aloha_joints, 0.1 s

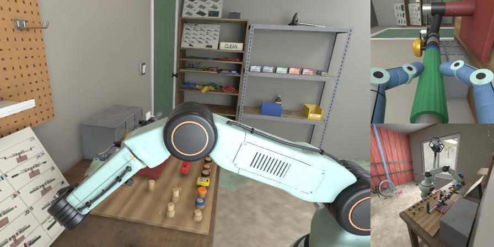R joints -9 56 70 -87 96 -14, 600 -156 1025, 3 -100 2, 51 0 -86, 26, tips 0 -21 146, 17 10 146, -20 11 146. Torso joints 267. Base. Camera 251 492 1410, 17 -93 -34, -98 -20 5
[-0.151, 0.985, 1.223, -1.520, 1.683, -0.251, 0.18, 0.000, -0.021, 0.146, 0.017, 0.010, 0.146, -0.020, 0.011, 0.146, 0.267, 0.000, 0.000, 0.000]

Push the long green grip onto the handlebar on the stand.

[-0.148, 0.984, 1.227, -1.523, 1.681, -0.250, 0.21, 0.000, -0.024, 0.146, 0.020, 0.012, 0.146, -0.022, 0.012, 0.146, 0.267, 0.000, 0.000, 0.000]
